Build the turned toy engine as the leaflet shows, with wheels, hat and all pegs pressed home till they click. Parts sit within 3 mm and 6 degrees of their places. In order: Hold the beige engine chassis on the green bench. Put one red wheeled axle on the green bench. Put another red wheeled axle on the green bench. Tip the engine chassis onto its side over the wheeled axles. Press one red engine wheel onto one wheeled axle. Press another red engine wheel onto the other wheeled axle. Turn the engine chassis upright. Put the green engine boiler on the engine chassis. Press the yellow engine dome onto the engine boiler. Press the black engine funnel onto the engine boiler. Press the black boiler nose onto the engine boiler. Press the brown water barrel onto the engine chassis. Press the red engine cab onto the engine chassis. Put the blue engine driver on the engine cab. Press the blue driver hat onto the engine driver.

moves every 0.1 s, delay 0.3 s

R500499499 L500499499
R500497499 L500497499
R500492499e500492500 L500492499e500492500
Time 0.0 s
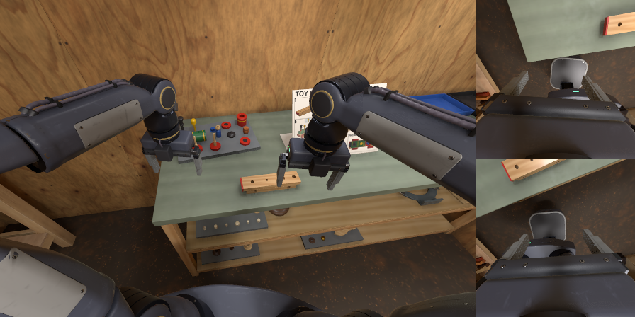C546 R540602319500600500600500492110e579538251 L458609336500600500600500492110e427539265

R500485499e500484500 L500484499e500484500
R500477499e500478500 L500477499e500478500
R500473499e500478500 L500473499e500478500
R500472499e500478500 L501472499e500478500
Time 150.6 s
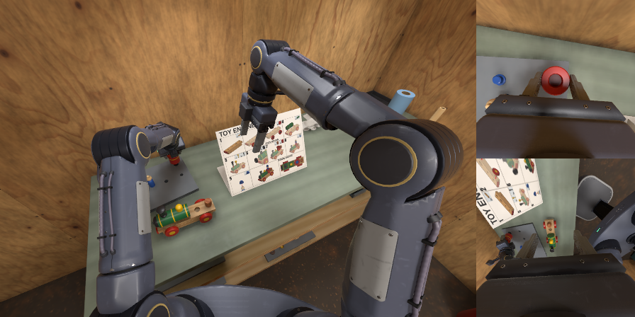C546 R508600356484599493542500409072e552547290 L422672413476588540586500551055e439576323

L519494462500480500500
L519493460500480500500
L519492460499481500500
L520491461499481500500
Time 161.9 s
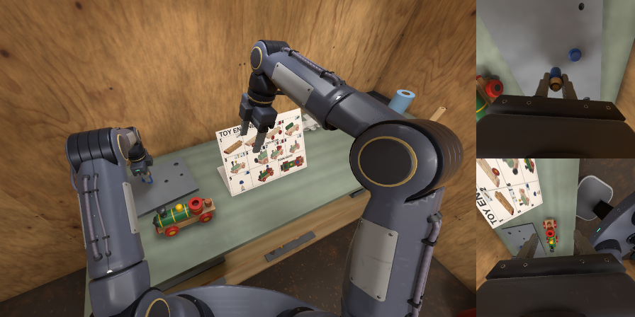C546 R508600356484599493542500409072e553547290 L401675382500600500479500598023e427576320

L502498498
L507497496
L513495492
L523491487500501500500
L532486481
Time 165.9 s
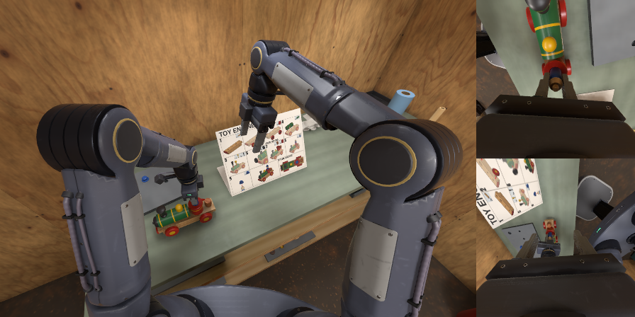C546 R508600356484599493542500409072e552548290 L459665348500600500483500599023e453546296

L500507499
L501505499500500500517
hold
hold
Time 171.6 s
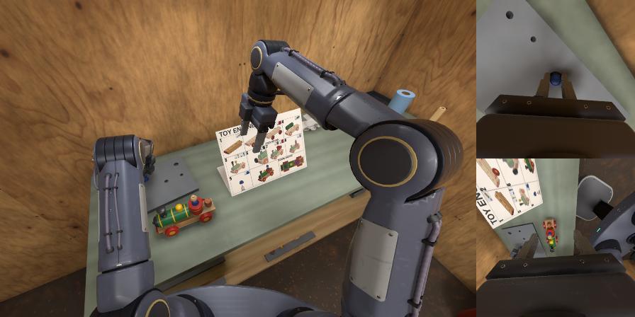C546 R508600356484599493542500409072e553547290 L389687391468594510531500595022e432585326

L501491499
hold
hold
hold
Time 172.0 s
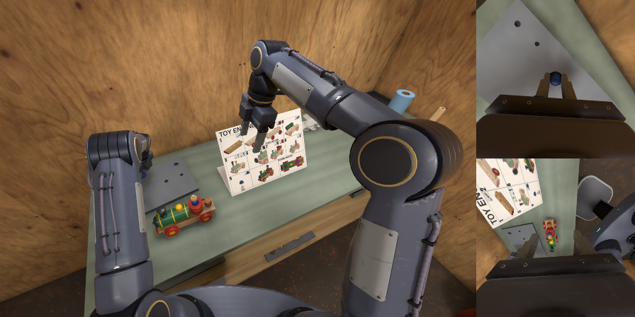C546 R508600356484599493542500409072e552547290 L389680391468594511531500595022e432580324

L506496496
L512493492
L522488486
L531485480
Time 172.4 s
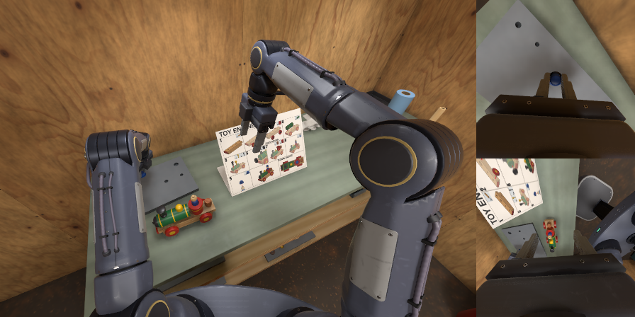C546 R508600356484599493542500409072e553547290 L389679391468594510531500595022e432580324

L538481475
L542479472
L542480473500501500500e521472480
L541480476e520475479
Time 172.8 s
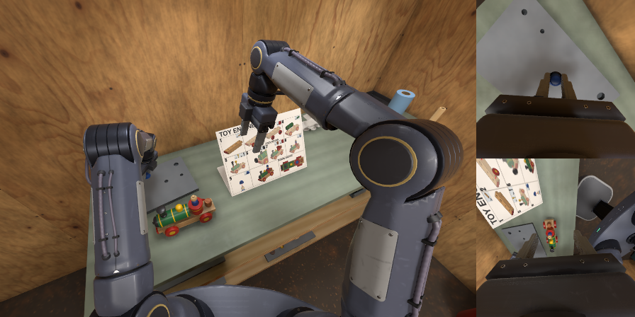C546 R508600356485599493542500409072e553547290 L399674385468594511532500595022e437572321

L541479475e520476478
L541477473e520477476
L541478470499500500500e518477473
L539480470
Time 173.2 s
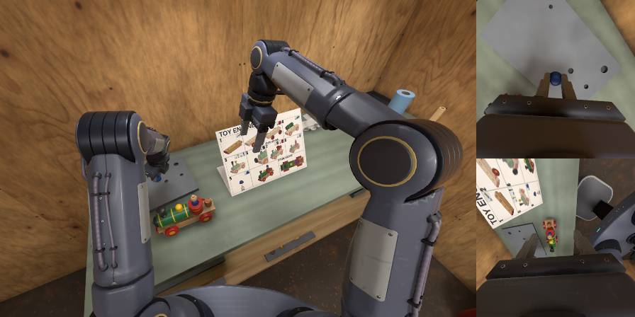C546 R508600356484599493542500409072e552547290 L416666375468594512533499595022e447559312

L540480471500501500500
L540479472
L542478471
L543479472
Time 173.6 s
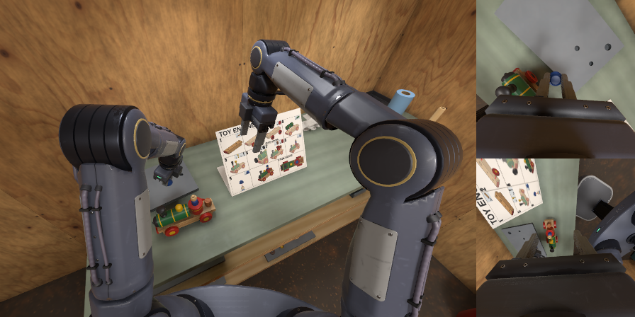C546 R508600356484599493542500409072e552548290 L434657362468594512533500594022e456547298

L538486477499501500500
L532493482
L520503488
L511509493
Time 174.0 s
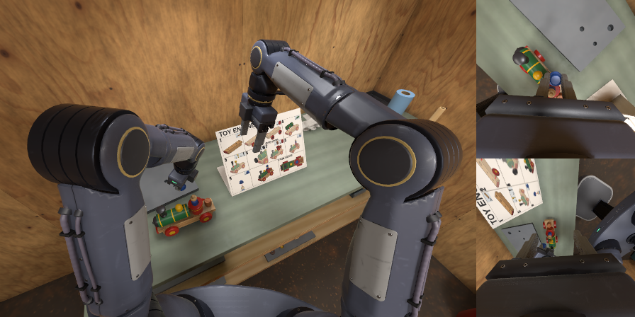C546 R508600356484599493542500409072e552548290 L450649352468594512534499594022e459542288

L505510497500500500500
L502508499
L500504499
hold
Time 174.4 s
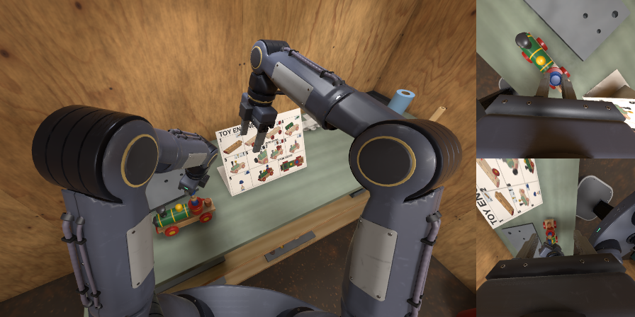C546 R508600357484599493542500409072e552548290 L457651348468594512534500594022e464542286

hold
hold
hold
hold
hold
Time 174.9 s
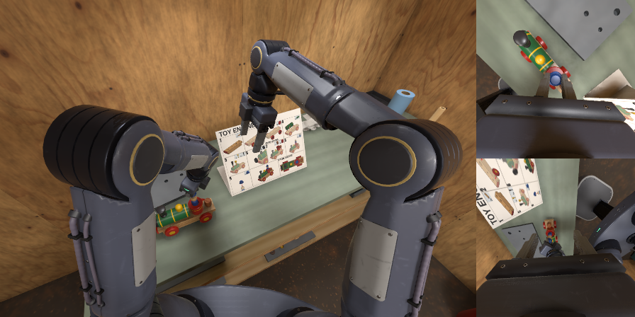C546 R508600357484599493542500409072e552548290 L457652348468594512534500594022e464542286

L501502499
L502505499500500499500
L502508499
L501509499
L500508499
L500505499
hold
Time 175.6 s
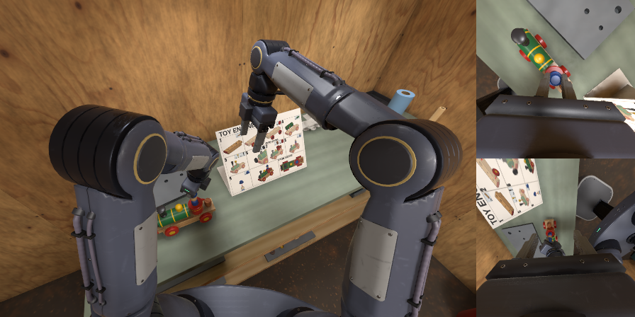C546 R508600357484599493542500409072e552548290 L458654348469594512534500594022e465543288

hold
hold
L501502499
L501504499
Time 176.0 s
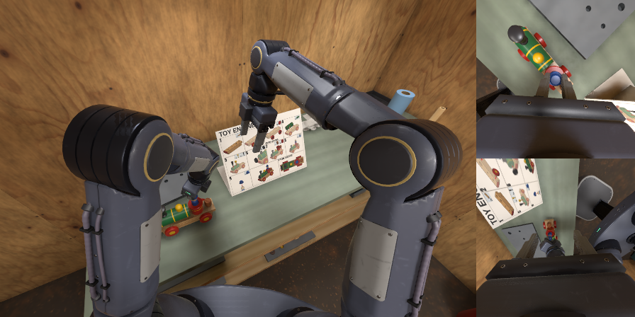C546 R508600357484599493542500409072e552548290 L458657348469594512534500594022e466544289

L501506499
L501507499
L500507499
hold
L499504499
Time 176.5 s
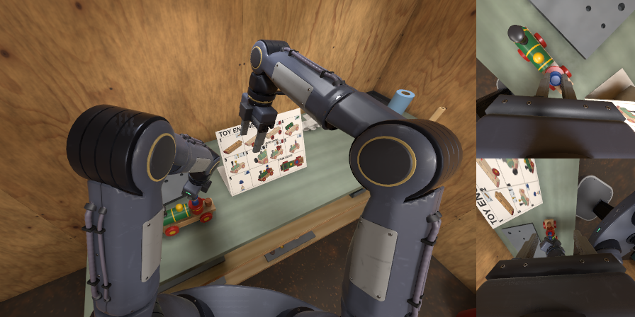C546 R508600357484599493542500409072e552548290 L458658349468594512534500594022e467544290

L499501499
L499497498
L500494498
L500494498
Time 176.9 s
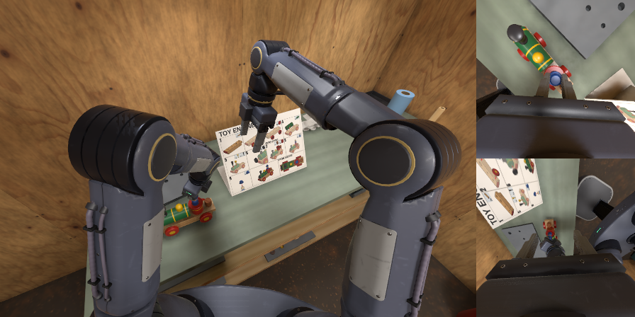C546 R508600357484599493542500409072e552548291 L458658349468594512534500594022e467544290

hold
hold
hold
hold
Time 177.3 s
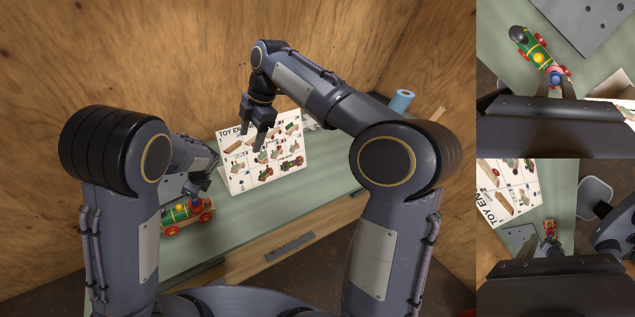C546 R508600356484599493542500409072e552548290 L458656348469594512535500594022e466543288

L500500499
L500502499
L500503499
L500503499500500500517
L501502499
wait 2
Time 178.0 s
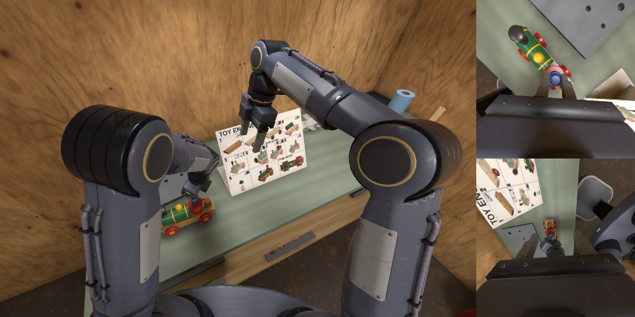C546 R508600356484599493542500409072e552548290 L458657348469594512534500594022e467544289

hold
hold
L500498499
L499494499
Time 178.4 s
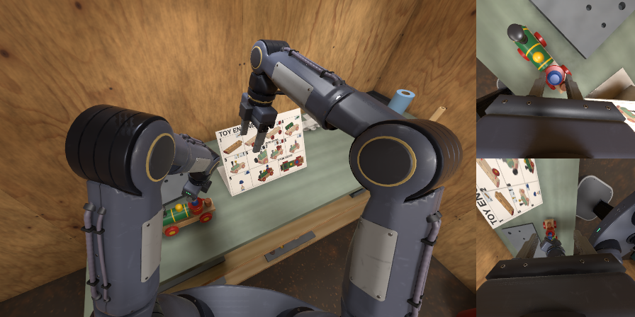C546 R508600356484599493542500409072e552548290 L458658348469594511534500594039e467544289

L498487499
L496477497
L492467495500500500540
L483462490500500500540
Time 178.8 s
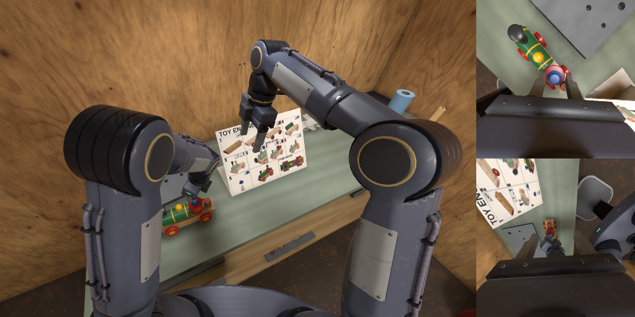C546 R508600356484599493542500409072e552548290 L458657348469594511535500594039e466543289

L473461485500500500540
L466464479500500500539
L463466476
L463469476
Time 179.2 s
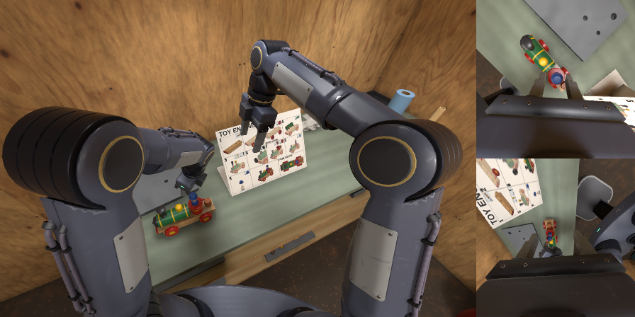C546 R508600356484599493542500409072e552548290 L454645346469594512535500594041e458539281

L467473478
L474479483
L483485489
L492492494
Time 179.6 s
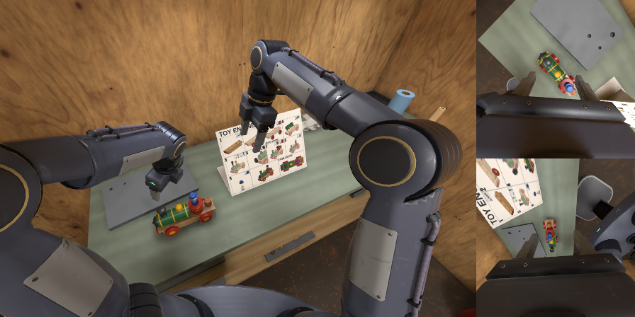C546 R508600357484599493542500409072e552548290 L438629337470595512535499594080e435536262

hold
L500499499
hold
hold
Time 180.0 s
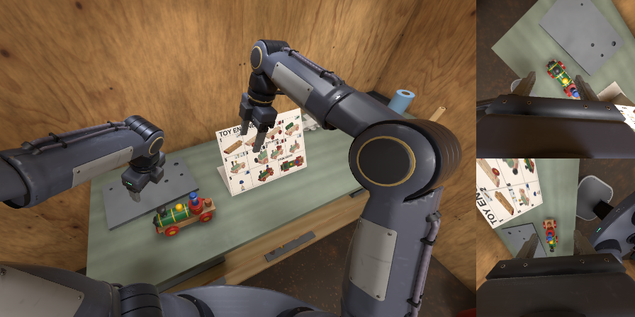C546 R508600357484599493542500409072e552548291 L432624333470595512535500594080e428537257

hold
hold
hold
hold
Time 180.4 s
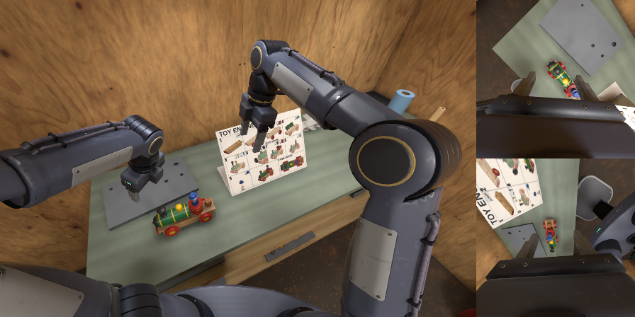C546 R508600357484599493542500409072e552548290 L432624333469594512535500594080e428537257

hold
hold
hold
hold
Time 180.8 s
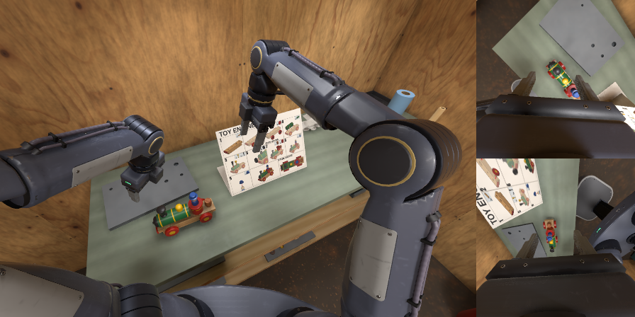C546 R508600357484599493542500409072e552548290 L432624333469594512535500594080e428537257

hold
hold
hold
hold
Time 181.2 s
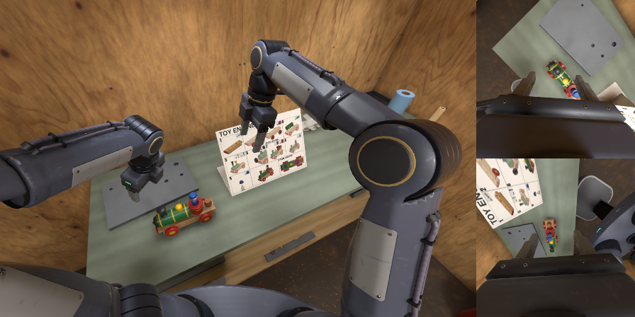C546 R508600357484599493542500409072e552548290 L432624333469594512535500594080e428537257

done
